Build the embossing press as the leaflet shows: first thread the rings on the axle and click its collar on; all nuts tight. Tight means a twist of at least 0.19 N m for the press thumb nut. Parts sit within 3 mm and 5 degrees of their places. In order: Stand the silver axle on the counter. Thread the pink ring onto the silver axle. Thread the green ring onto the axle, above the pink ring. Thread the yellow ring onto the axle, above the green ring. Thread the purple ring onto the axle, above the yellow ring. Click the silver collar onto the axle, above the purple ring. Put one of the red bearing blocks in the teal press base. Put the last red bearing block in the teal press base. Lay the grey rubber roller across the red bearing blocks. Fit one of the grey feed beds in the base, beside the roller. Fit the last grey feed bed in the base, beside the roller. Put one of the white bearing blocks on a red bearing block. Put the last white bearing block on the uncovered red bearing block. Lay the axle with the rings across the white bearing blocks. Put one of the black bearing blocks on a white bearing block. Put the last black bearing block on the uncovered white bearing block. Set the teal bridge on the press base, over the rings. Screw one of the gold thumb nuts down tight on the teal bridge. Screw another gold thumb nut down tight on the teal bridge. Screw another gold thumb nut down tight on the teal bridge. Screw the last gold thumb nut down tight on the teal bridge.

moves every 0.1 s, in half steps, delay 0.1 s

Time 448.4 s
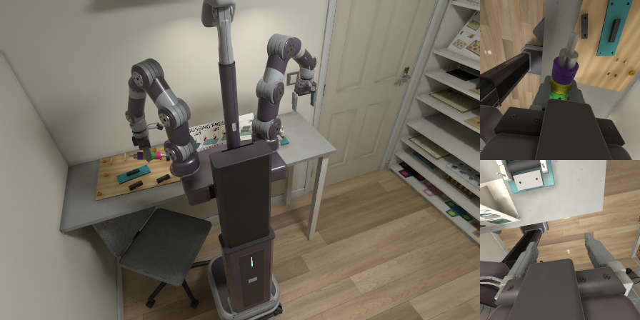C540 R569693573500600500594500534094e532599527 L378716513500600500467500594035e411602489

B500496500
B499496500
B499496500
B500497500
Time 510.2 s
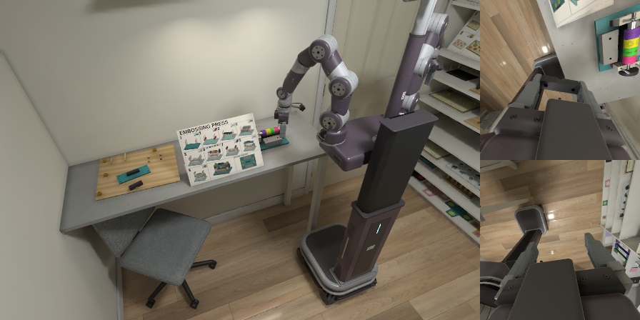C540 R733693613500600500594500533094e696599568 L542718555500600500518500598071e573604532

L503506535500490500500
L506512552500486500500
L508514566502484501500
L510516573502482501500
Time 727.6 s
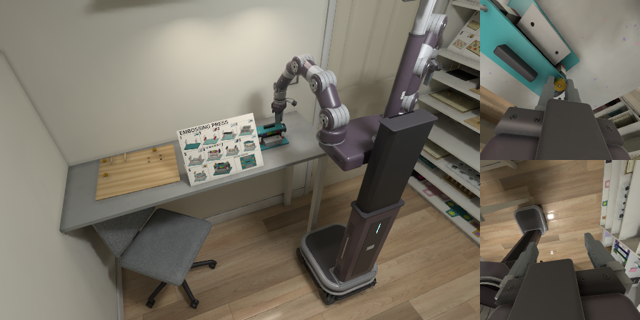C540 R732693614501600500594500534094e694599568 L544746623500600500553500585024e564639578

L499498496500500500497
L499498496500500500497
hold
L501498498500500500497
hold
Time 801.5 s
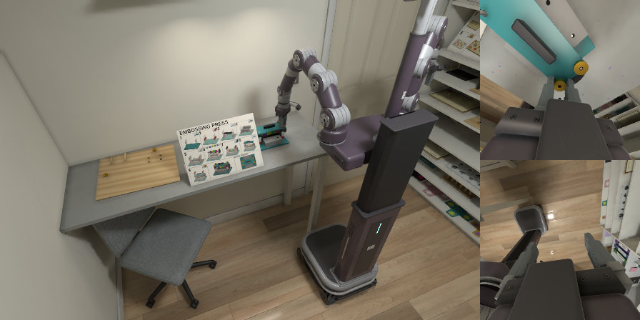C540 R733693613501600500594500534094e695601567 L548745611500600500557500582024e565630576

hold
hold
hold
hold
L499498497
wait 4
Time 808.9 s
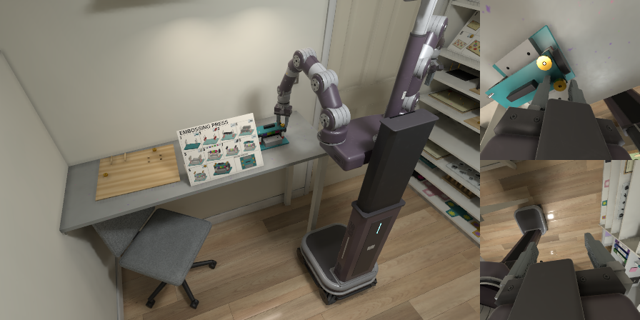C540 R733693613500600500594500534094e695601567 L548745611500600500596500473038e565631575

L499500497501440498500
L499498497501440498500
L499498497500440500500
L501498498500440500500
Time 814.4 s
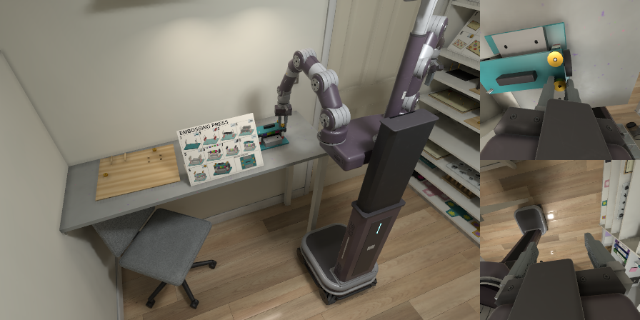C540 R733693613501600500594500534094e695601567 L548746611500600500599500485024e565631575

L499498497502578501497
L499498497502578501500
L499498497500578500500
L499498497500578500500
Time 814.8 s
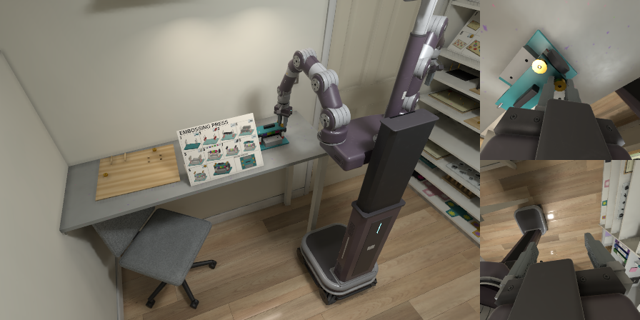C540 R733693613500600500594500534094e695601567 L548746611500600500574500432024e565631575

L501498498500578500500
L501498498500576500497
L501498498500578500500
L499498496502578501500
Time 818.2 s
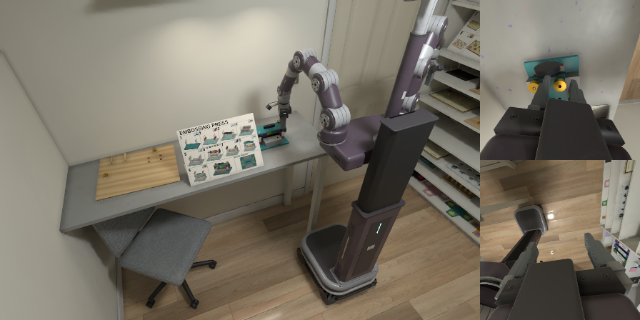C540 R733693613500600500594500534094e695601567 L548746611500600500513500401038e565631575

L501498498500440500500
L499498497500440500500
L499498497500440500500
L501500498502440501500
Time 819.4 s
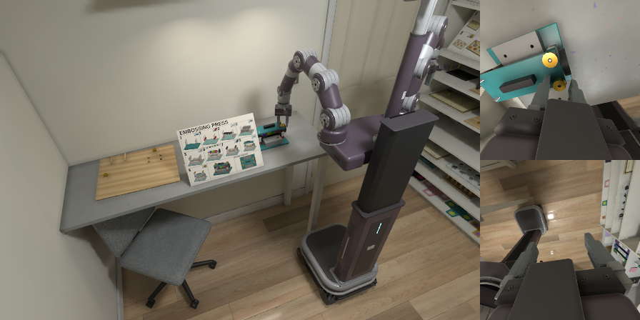C540 R733693613500600500594500534094e695601567 L548746611500600500600500496038e565631575

L500498500500440500500
L499498497500440500500
L499498496500440500500
L499498496501440498500
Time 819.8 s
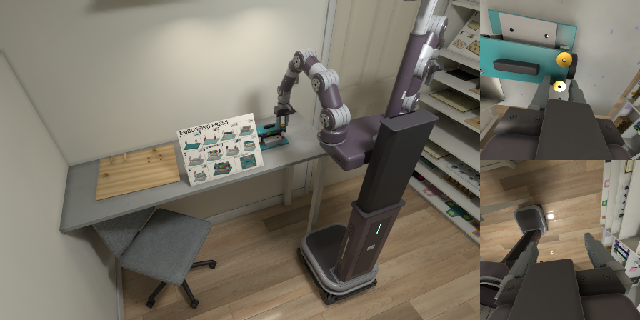C540 R733693613500600500594500534094e695601567 L548746611500600500591500541038e565631575

L501498498501440498500
L501498498500442500500
L501500498500448500500
L501500498500470500500
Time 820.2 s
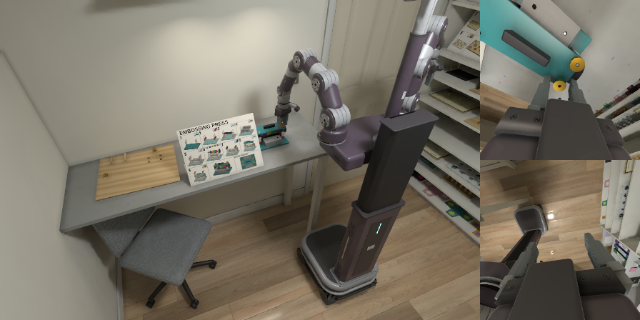C540 R733693613500600500594500534094e695601567 L548746611500600500564500577038e565631575

L499498497
hold
hold
hold
hold
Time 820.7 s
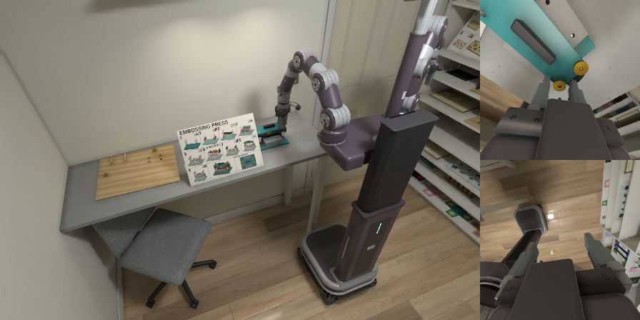C540 R733693613500600500594500534094e695601567 L548746611500600500558500582038e565631575

hold
L501498498500500500497
hold
L499500497502500501497
hold
L501498498500500500497
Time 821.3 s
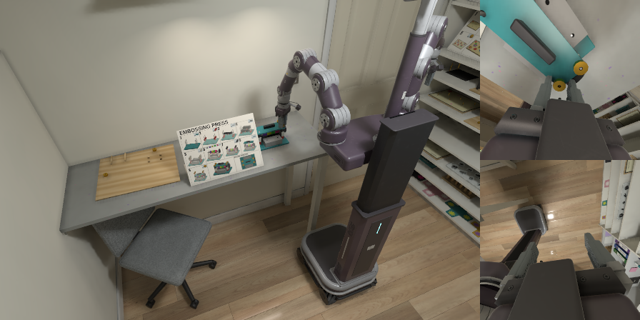C540 R733693613500600500594500534094e695601567 L548746611500600500558500582033e565631575

hold
L499498497500500500497
hold
L501498496500500500497
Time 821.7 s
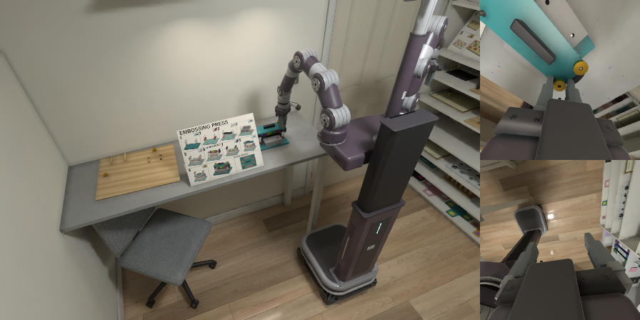C540 R733693613500600500594500534094e695601567 L548746611500600500558500582027e565631575

hold
L501498498500500500497
hold
L501498498500500500497
L501498498500500500497
L501498498500500500497
L501498498500500500497
hold
hold
L501498498500500500497
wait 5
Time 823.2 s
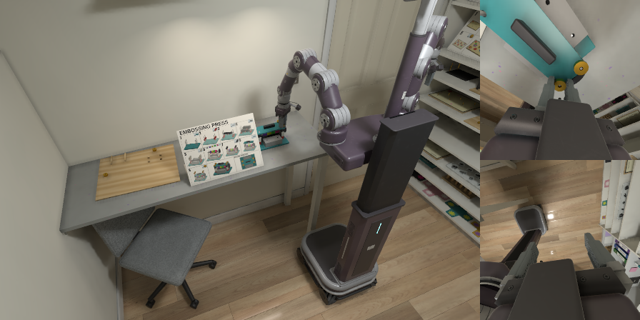C540 R733693613501600500594500534094e695601567 L548746611500600500558500582023e565631575

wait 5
L501498498500510500500
L501498498500540500500
L501500498500566500497
L501500498500576500497
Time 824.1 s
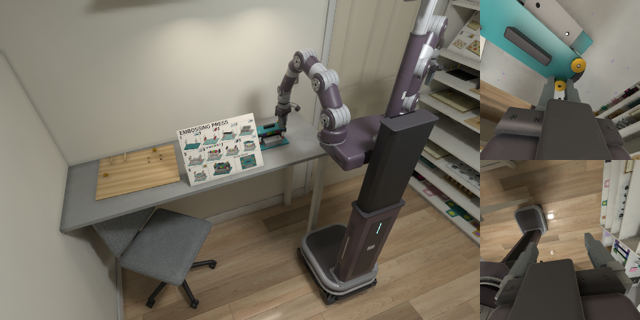C540 R733693613500600500594500534094e695601567 L548746611500600500578500563023e565631575

L499500497500578500497
L499498497500578500497
L499498497500578500500
L499498497500578500497
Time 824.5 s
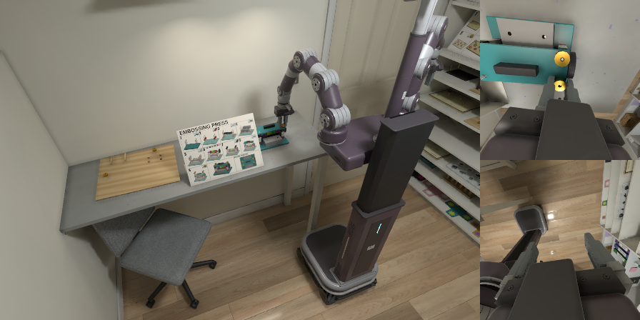C540 R733693613500600500594500534094e695601567 L548746611500600500600500508023e565631575

L499498497500578500500
L499498497500578500500
L501498498500578500500
L501498498500578500500
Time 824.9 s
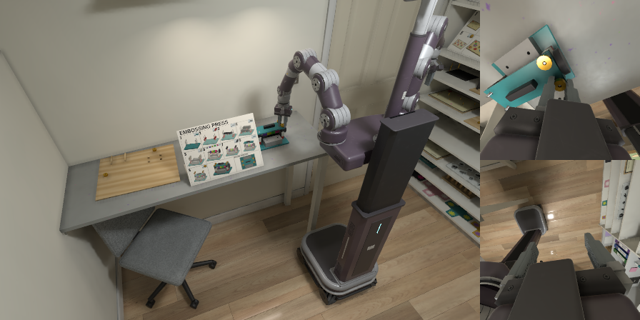C540 R733693613500600500594500534094e695601567 L548746611500600500587500450023e565631575

L501498498500578500500
L499498497500578500500
L499498497500576500500
L499498497500576500500
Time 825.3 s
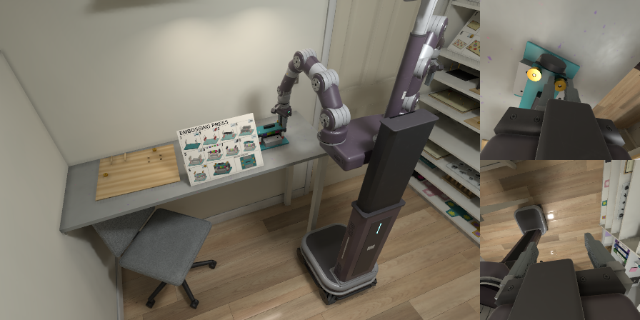C540 R733693613500600500594500534094e695601567 L548746611500600500544500410023e565631575

L501498496500578500500
L501498496500578500500
L501498496500578500500
L501498496500578500500
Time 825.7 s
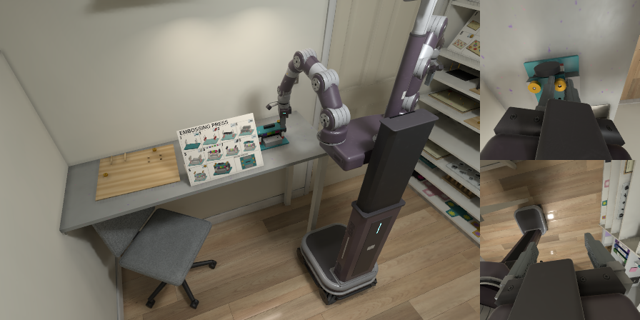C540 R733693613501600500594500534094e695601567 L548746611500600500485500401023e565631575

L501498496500578500500
L499498496500568500500
L499498496500538500500
hold
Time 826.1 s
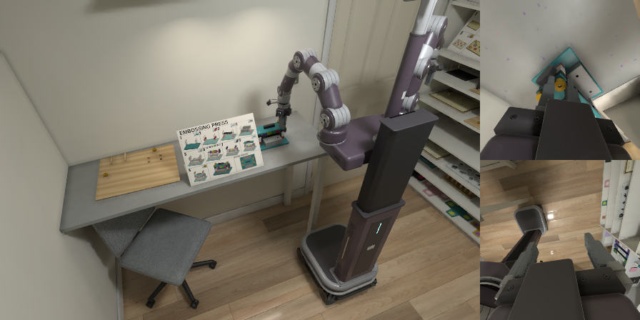C540 R733693613500600500594500534094e695601567 L548746611500600500442500418023e565631575

hold
L499498497500500500515
hold
hold
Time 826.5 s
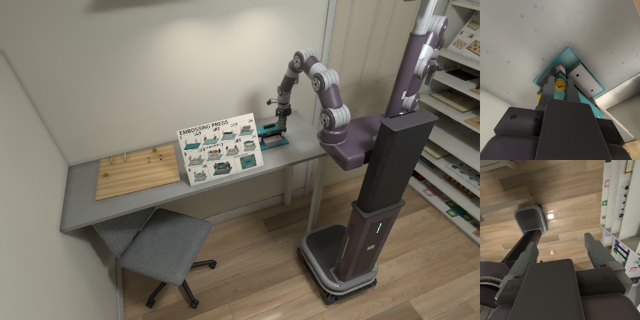C540 R733693613500600500594500534094e695601567 L548746611500600500442500419038e565631575

hold
hold
hold
hold
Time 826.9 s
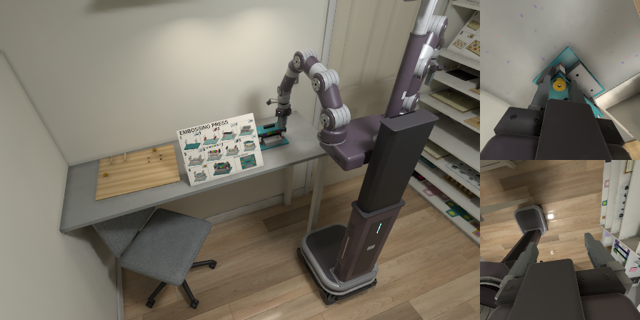C540 R733693613500600500594500534094e695601567 L548746611500600500442500419038e565631575

hold
hold
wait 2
L501498498500492500500
L501498498500470500500
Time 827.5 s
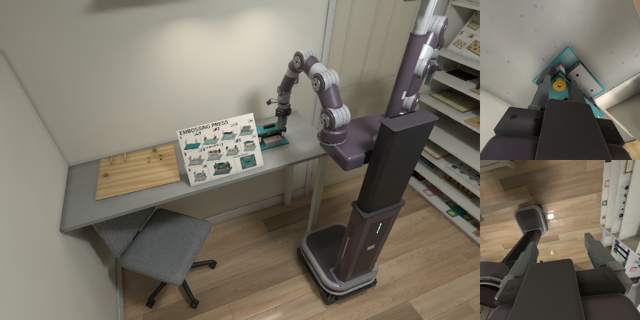C540 R733693613500600500594500534094e695601567 L548746611500600500444500417038e565631575

L501498498500448500500
L501500496500440500500
L499500496500440500500
L499498497500440500500
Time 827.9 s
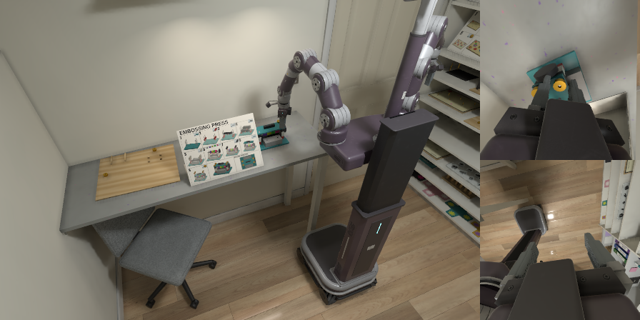C540 R733693613500600500594500534094e695601567 L548746611500600500483500401038e565631575

L499498497500440500500
L501498498500440500500
L501498498500440500500
L501498498500440500500
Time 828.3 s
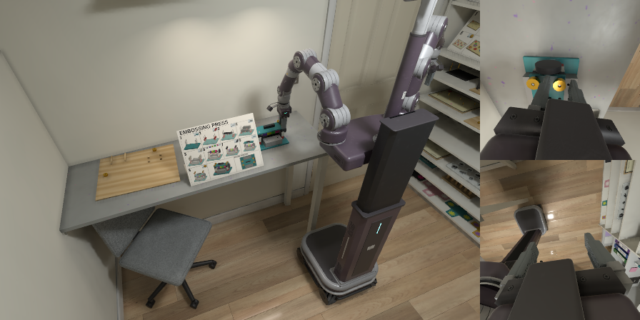C540 R733693613500600500594500534094e695601567 L548746611500600500529500404038e565631575

L499498497500440500500
L499498497500440500500
L499500497500440500500
L501500498502440501500
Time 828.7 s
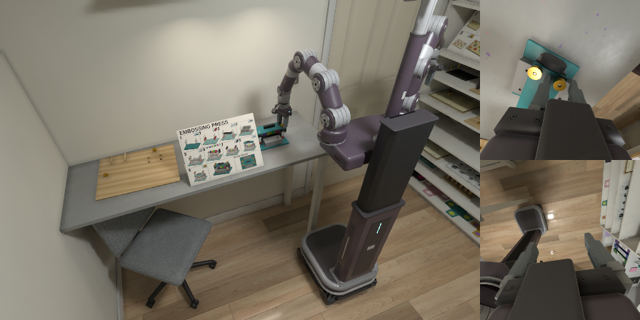C540 R733693613500600500594500534094e695601567 L548746611500600499569500428038e565632575

L501498498502440501500
L501498498500440500500
L499498497501440498500
L499498497501440498500
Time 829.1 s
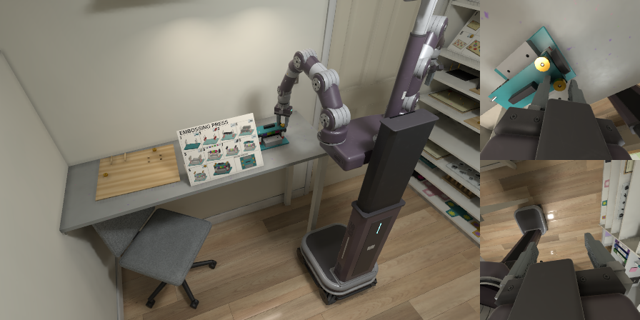C540 R733693613500600500594500534094e695601567 L548746611500600500594500467038e565631575

L501500498500440500500
L501500498500440500500
L501498498500440500500
L499498496500440500500
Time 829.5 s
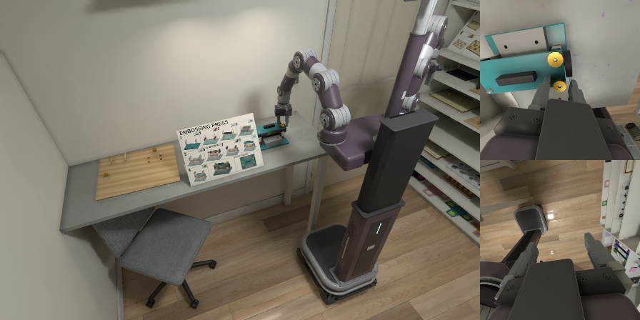C540 R733693613500600500594500534094e695601567 L548746611500600500599500513038e565632575

L499498497500440500500
L501498498500440500500
L501498498501440498500
L499498497501440498500
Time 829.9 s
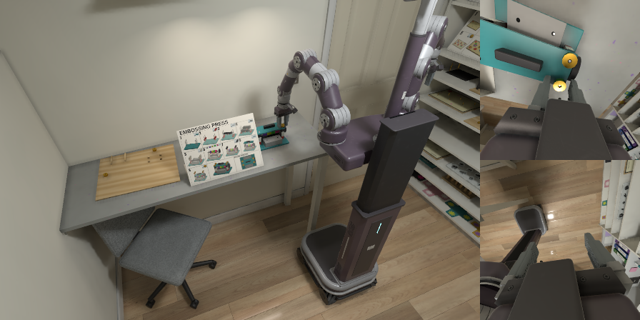C540 R733693613500600500594500534094e695601567 L548746611500600500583500556038e565632575

L499498497500440500500
L499498496500448500500
L501500496500472500500
hold
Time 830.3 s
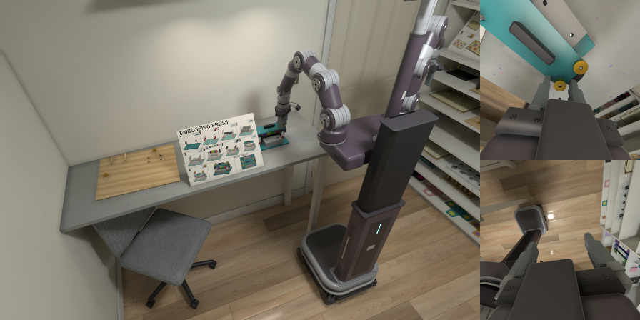C540 R733693613500600500594500534094e695601567 L548746611500600500558500581038e565632574

hold
hold
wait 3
L499498497500500500497
hold
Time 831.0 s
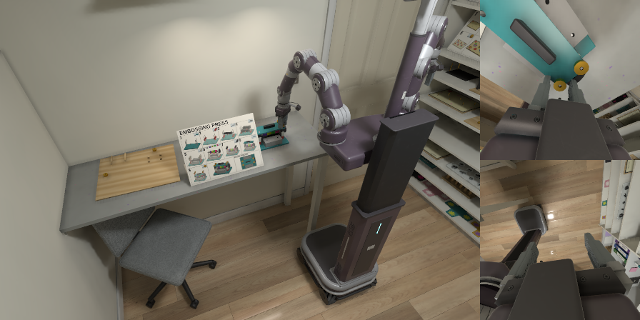C540 R733693613500600500594500534094e695601567 L548746611500600500558500581035e565632575

L501498498500500500497
L501498498
L499498497502500501497
hold
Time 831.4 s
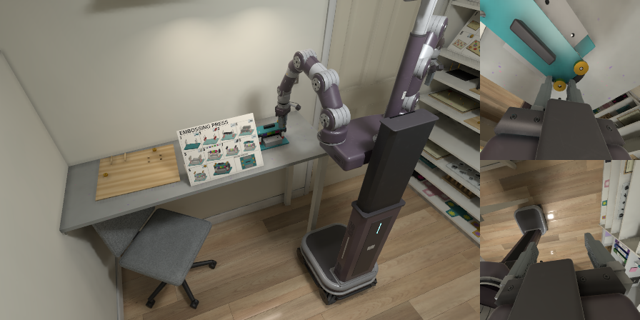C540 R733693613500600500594500534094e695601567 L548746611500600500558500581029e565631574

L501498498500500500497
hold
L499500497500500500497
hold
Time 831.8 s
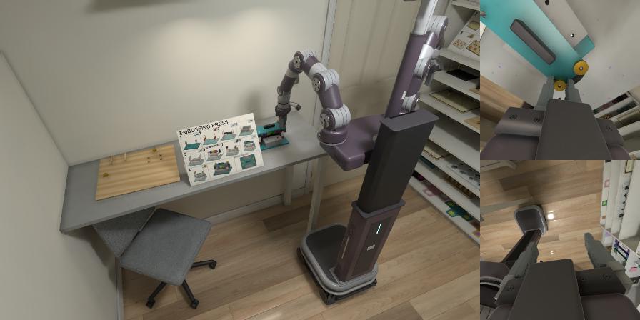C540 R733693613500600500594500534094e695601567 L548746611500600500558500581023e565632575

L499498497500500500497
hold
L499498497500500500497
L499498497500500500497
L499498497500500500497
hold
L499498497500500500497
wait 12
L501498498500508500500
L501498498500538500500
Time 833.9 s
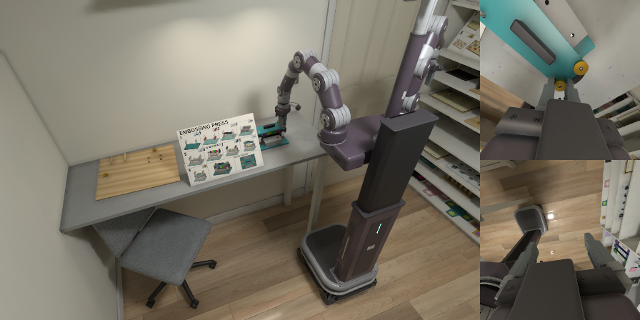C540 R733693613500600500594500534094e695601567 L548746611500600500560500580023e565632575

L501498498500566500500
L499498497500578500500
L499498497500578500500
L499498497500578500500
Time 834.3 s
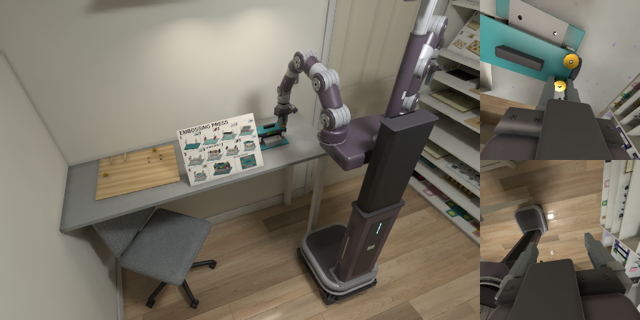C540 R733693613500600500594500534094e695601567 L548746611500600500593500537023e565632575

L501498496500578500500
L501498496500578500500
L501498496500578500500
L501498496500578500500
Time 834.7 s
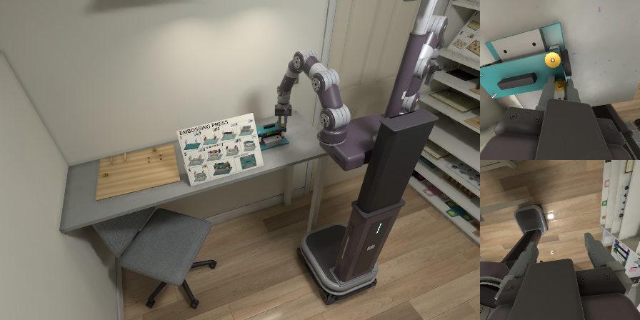C540 R733693613501600500594500534094e695601567 L548746611500600500597500478023e565632574

L501498496500578500500
L499498496500578500500
L499498496500578500500
L501498498500576500500
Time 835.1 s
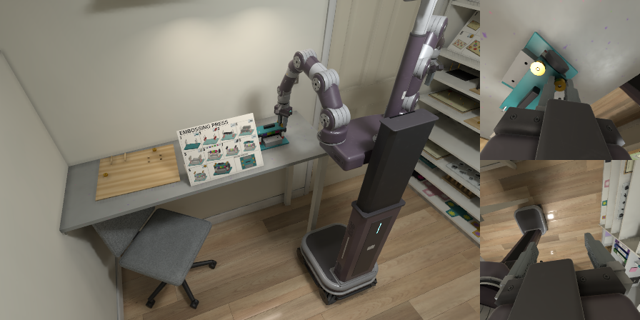C540 R733693613500600500594500534094e695601567 L548746611500600500568500426023e565632574

L501498498500576500500
L501498498500578500500
L499498497500578500500
L499498497502578501500
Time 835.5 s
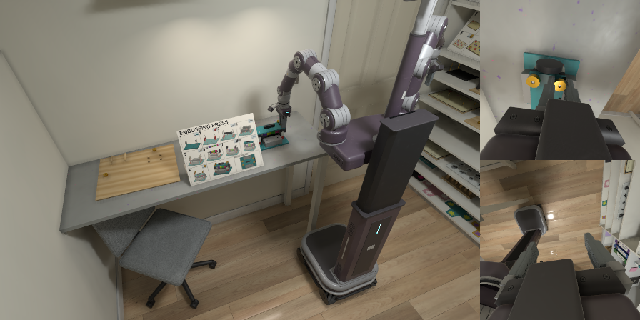C540 R733693613500600500594500534094e695601567 L548746611500600500515500401023e565632575

L499498497502578501500
L499498497500578500500
L499498497500576500500
L499498497500568500500
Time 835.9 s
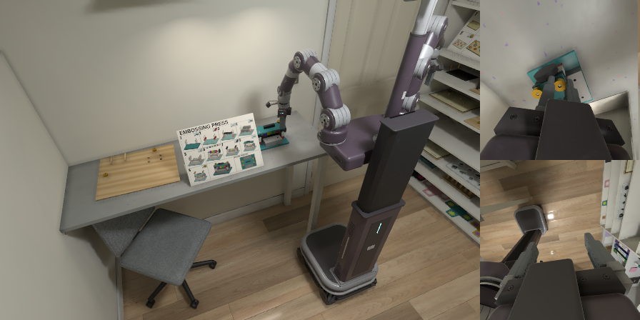C540 R733693613500600500594500534094e695601567 L548746611500600500457500410023e565632574

L501498498500538500500
hold
hold
L499498497500500500500
hold
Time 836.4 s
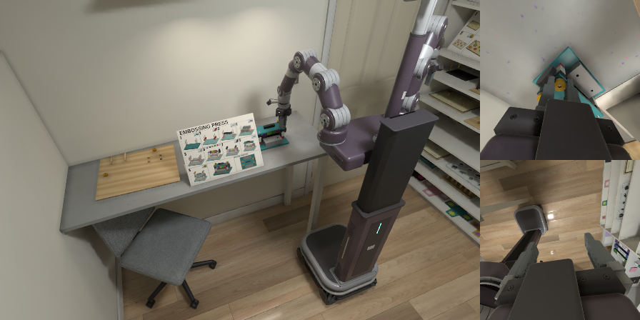C540 R733693613501600500594500534094e695601567 L548746611500600500442500418023e565632574

hold
L499498497500500500515
hold
hold
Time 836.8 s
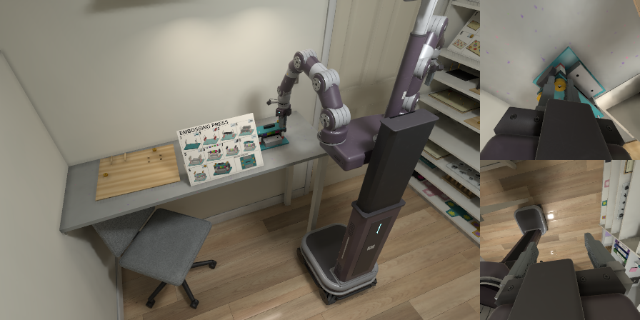C540 R733693613500600500594500534094e695601567 L548746611500600500442500419038e565632574

hold
hold
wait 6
L501498496500492500500
L501498498500470500500
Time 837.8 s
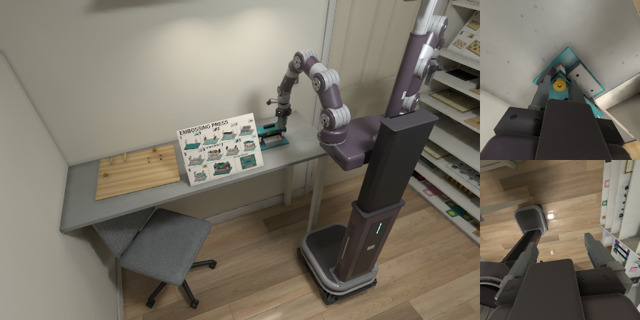C540 R733693613500600500594500534094e695601567 L548746611500600500443500418038e565632574

L501500498500448500500
L501500498500440500500
L499498497500440500500
L499498497500440500500
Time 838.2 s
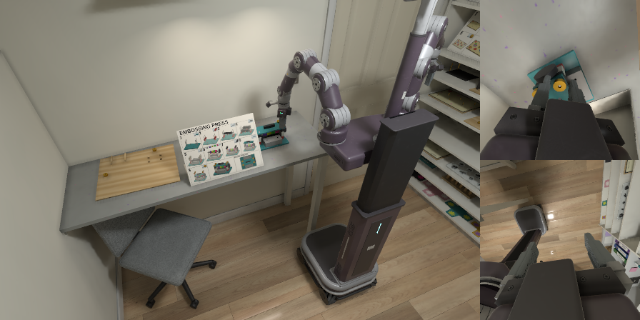C540 R733693613500600500594500534094e695601567 L548746611500600500478500403038e565632575

L499498497500440500500
L501498498500440500500
L501498498500440500500
L499498496500440500500
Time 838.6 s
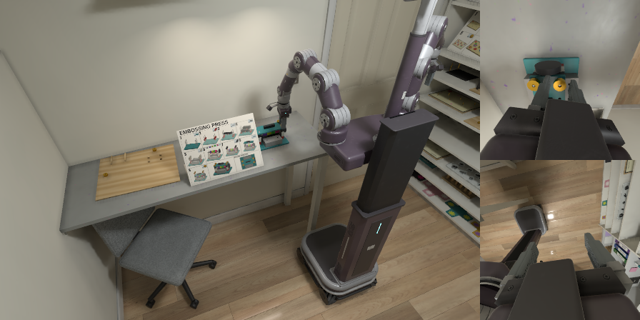C540 R733693613500600500594500534094e695601567 L548746611500600500524500403038e565632574

L499500496500440500500
L501500498500440500500
L501498498500440500500
L499498497500440500500
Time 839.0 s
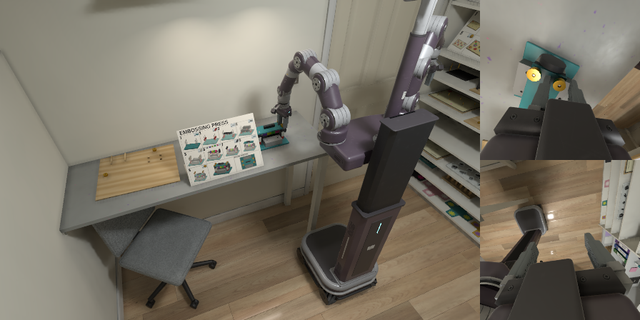C540 R733693613500600500594500534094e695601567 L548746611500600500565500424038e565632574

L499498497502440501500
L499498497502440501500
L501498498500440500500
L501498498501440498500
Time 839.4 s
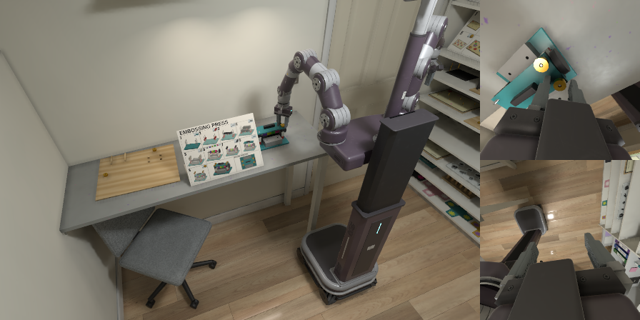C540 R733693613500600500594500534094e695601567 L548746611500600500592500461038e566632574

L501500498501440498500
L499500497500440500500
L499498497500440500500
L501498498500440500500
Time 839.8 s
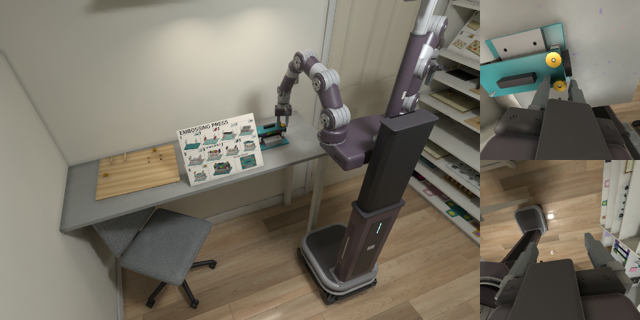C540 R733693613500600500594500534094e695601567 L548746611500600500600500507038e565632574

L501498496500440500500
L501498498500442500500
L499498497500440500500
L499498497501440498500
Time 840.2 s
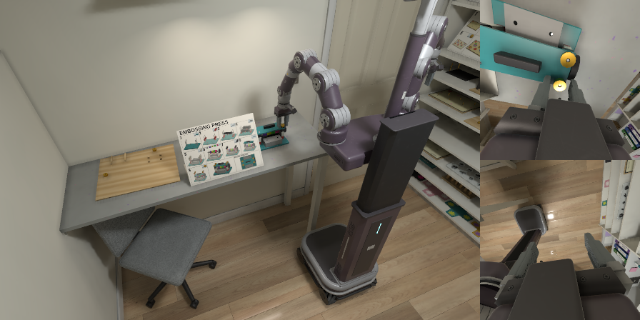C540 R733693613500600500594500534094e695601567 L548746611500600500586500550038e566632574

L501498498501440498500
L501500496500448500500
L499500496500472500500
L499498497500492500500
